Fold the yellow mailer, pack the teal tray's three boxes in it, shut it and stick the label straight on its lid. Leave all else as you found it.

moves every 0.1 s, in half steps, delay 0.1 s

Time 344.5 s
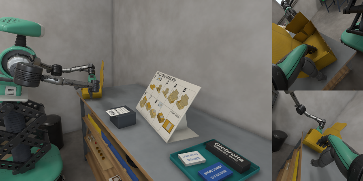C517 R422594512480584551477445580061t515511624i521586626m504587625r488587622l472588609e385542412 L399611590500600502475498597096t516510623i521394624m504393625r487393622l472397603e315574612

R499494519505498503500t501520497i500489499m500492499
R498494517505498503500t499500500i500498500m500497500r500498500 Lt499498500
R498492517505498503500t500495500i500501500r500499500
R496494517505500505500
R495496520505500503500
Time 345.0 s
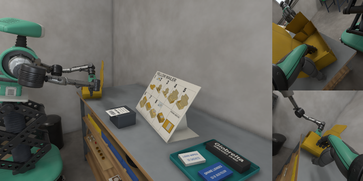C517 R421592517477581554477442578054t515514624i521582625m504583625r488584622l472585609e388543414 L399611590500600502475498597096t515509623i521394624m504394625r487393622l472397603e315575612

R495502522505500503500
R498506523507500502500
R497510521
R497510521504500501500 Lt500498501
R498508523504500501500
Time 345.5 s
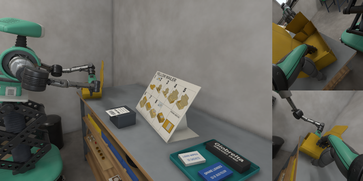C517 R419592522475578557478438575057t515511624i521583625m504583625r488584622l472585609e389547416 L399611590500600502475498597096t515509623i521394624m504394625r487393622l472397603e315575612

R498510523505500503500
R497508521 Lt500498500m500507502
R497508521504500501500
R495506522 Lt501499500
R496506524502500501500 Lt501499501
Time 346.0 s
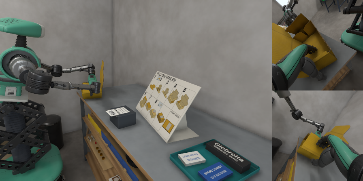C517 R418594528474576560479435573057t515511624i521583625m504583625r488584622l472585609e391551418 L399611590500600502475498597096t515508623i521394624m504394625r487393622l472397603e315575612

R494506524502500501500e503520510
R494508524502500501500
R495506522 Lt500498500
R497504519
R497502519e500516508
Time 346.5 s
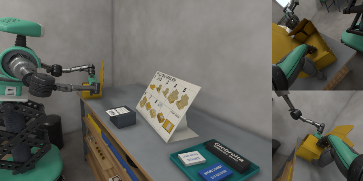C517 R416595533474574561479434572057t515511624i521583625m504583625r488584622l472585609e392555421 L399611590500600502475498597096t516510623i521394624m504393625r487393622l472397603e315574612

R497500519
R497500519 Lt499499500m499507502
R497502519500502500500m500500501e502518508
R495502522499504498500
R495502522499506496500
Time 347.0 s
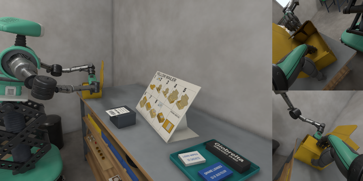C517 R414595538474574561479434572057t515511624i521583625m504583625r488584622l472585609e393559423 L399611590500600502475498597096t516508623i521394624m504394625r487393622l472397603e315574612

R496498524498506494500
R492500525498506494500e500512506
R492502527498506494500
R494502524499506496500m501499499
R498500515m500499499 Lm500506502
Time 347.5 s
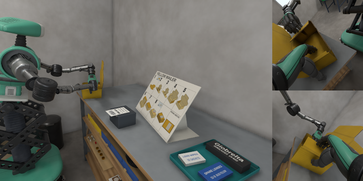C517 R412595545481576562480436574058t515510624i521583625m504583626r488584622l472585609e393562425 L399611590500600502475498597096t515508623i521394624m504394625r487393622l472397603e315574612

R500500506499502498500
hold
hold
Rm500501500
Rt500502501
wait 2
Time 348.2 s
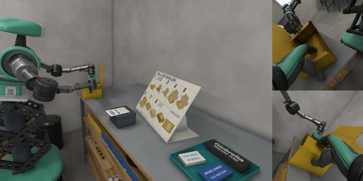C517 R412595546483577562480436574059t515510624i521583625m504583625r488584622l472585609e393562425 L399611590500600502475498597096t515509623i521394624m504394625r487393622l472397603e315574612

hold
Rt500504499i500498500m500499500r500495500l500495500
Rt500506499i500496500m500498500
hold
Rt500507500i500496500m500497500r500496500l500497500
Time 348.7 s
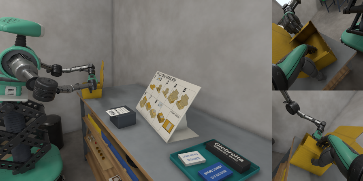C517 R412595546483577562480436574055t515512624i521581625m504583625r488579622l472581609e393562425 L399611590500600502475498597096t515509623i521394624m504394625r487393622l472397603e315574612

Rt500507500i500496500m500496500r500496500l500497500
Rl500497500
Rt500505500l500498500
Rt500503500i500500499
Ri500501500m500501500
Rt500502500 Lm500505501
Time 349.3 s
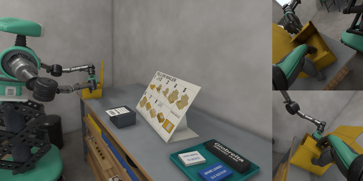C517 R412595546483577562481436574050t515513625i521577625m504579625r488575622l472577609e393562425 L399611590500600502475498597096t515509623i521394624m504394625r487393622l472397603e315574612

hold
Rt500501500i500501500
Lt500499501
hold
hold
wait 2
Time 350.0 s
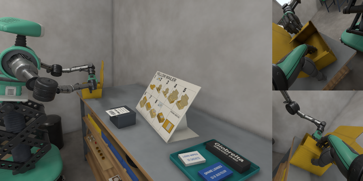C517 R412595546483577562480436574053t515512625i521579625m504580625r488575622l472577609e393562425 L399611590500600502475498597096t515510623i521394624m504393625r487393622l472397603e315574612

Lt501498500m499506502
hold
hold
hold
hold
Rt500501500 Lm500506502
Lt499499500
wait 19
R501504504494500500500
R500504506485500498500
R500504508480498495500 Lm500505502
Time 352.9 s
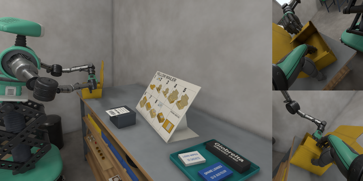C517 R412595546483579559480438576053t515512625i521579625m504580625r488575622l472577609e393562425 L399611590500600502475498597096t516508623i521394624m504394625r487393622l472397603e315574612

R500504508480498495500
R500504508483500496500
R500506508483500496500
R502506508480500495500
R502508506478500493500 Lm499505502
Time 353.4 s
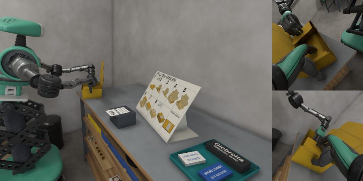C517 R412597547487588545477453585053t515512625i521579625m504580625r488575622l472577609e397558428 L399611590500600502475498597096t516508623i521394624m504394625r487393622l472397603e315574612

R502510506478500493500
R500510506478500495500
R500510506478500495500
R500510506478500493500
R501512504480500495500e514488521
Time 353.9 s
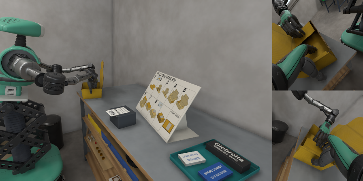C517 R412599548492596527475472593053t515512625i521579625m504580625r488575622l472577609e400556433 L399611590500600502475498597096t515508623i521394624m504394626r487393622l472397603e315574612

R501512504483500496500
R502514501483500496500 Lm500505502
R502514501483500496500
R502512501483500496500
R502512499483500496500t500498500i500505500m500503500r499509500l500508500
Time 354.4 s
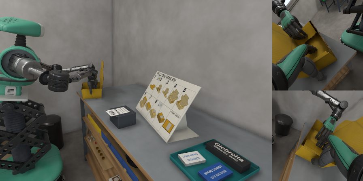C517 R412601548496599511474488596052t515513625i521579625m504580625r488575622l472577609e403554438 L399611590500600502475498597096t515508623i521394624m504394626r487393622l472397603e315574612

R502508499489500497500r499510499
Ri500505500r499510499l500507500
Ri500502500r500502500
Ri500499500 Lm500505501
Rr500498500
hold
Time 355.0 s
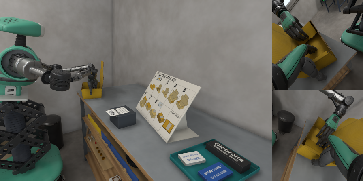C517 R412602548498600505474495596058t515511625i521584625m504583625r487584622l472585609e404554441 L399611590500600502475498597096t515508623i521394624m504394625r487393622l472397603e315574612

R502504499498500501500r500499500 Lm499504501
R503508497
R504510493498500499500m500499501
R506512490496500499500 L499520498
R504512491 Lt500500501m500505502
R504510493496500501500
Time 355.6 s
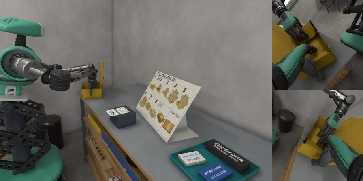C517 R412604546499600503474496597058t515510625i521584625m504584626r487583622l472585609e404554441 L399611590500600502475498597096t515508623i521394624m504393625r487393622l472397603e315574612

R504510493
R504510491498500499500i500499500
R503508489498500499500m500499500
R503506489
R505506488498500501500m500498499 Lm500506502
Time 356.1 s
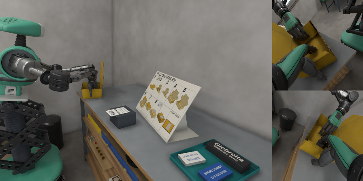C517 R412606544500600501474499597058t515510625i521583625m504584626r487583622l472585609e404554439 L399611590500600502475498597096t515510623i521394624m504393625r487393622l472397603e315574612

R506506490496500501500i500498500
R504506491m501498499
hold
R503502497
Rm500498500
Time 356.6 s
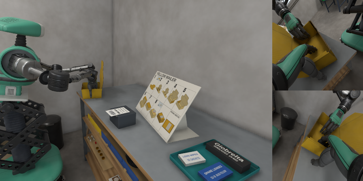C517 R413607542499600500474500597058t515510625i521583625m504583625r487583622l472585609e403554438 L399611590500600502475498597096t515510623i521394624m504393625r487393622l472397603e315574612

hold
hold
Lt501498500
Lm499506502
hold
Ri500498500
Lt499500500
hold
Rm499498500
hold
hold
Rm500498500
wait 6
Lm500505502
hold
hold
hold
Rm501498500
Rm501498499
hold
hold
Lt499499500
hold
Rm499499500r500499500
R501502498502500499500t500504500i500499500m499500501r500495500l500495500
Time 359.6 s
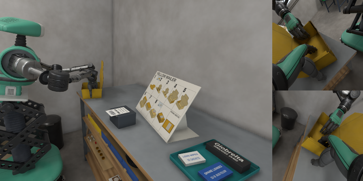C517 R413607542499600499474500597057t515510625i521583625m505583625r487583622l472585609e403554438 L399611590500600502475498597096t515508623i521394624m504394625r487393622l472397603e315574612

R503502495504500501500i500499500
R504504493507500502500t500504500i499500500r500495500
R504504493509500502500t500504500i499500500r501500500l500496500
R504504491509500502500t500504500i501500500l500496500
R506504490507500502500t500504500i501500500l500495500
